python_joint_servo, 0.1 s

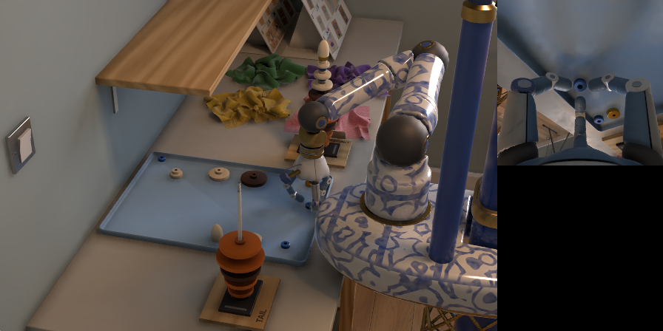R joints 97 82 76 145 -97 75 108, 289 -129 17, 0 0 -100, 50 -87 0, 28, tips 0 -22 133, 19 11 132, -19 11 133. Torso joints 516. Base. Camera -99 1492 1184, 27 -80 -54, -95 -32 -1
arm.servo_j([1.694, 1.423, 1.323, 2.537, -1.693, 1.309, 1.891])
arm.gripper.move(0.028)
arm.move_thumb(0.000, -0.022, 0.133)
arm.move_index(0.019, 0.011, 0.132)
arm.move_middle(-0.019, 0.011, 0.133)
torso.move(0.516)
base.move(0.000, 0.000, 0.000)

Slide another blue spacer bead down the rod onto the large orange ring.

arm.servo_j([1.691, 1.430, 1.304, 2.535, -1.713, 1.303, 1.895])
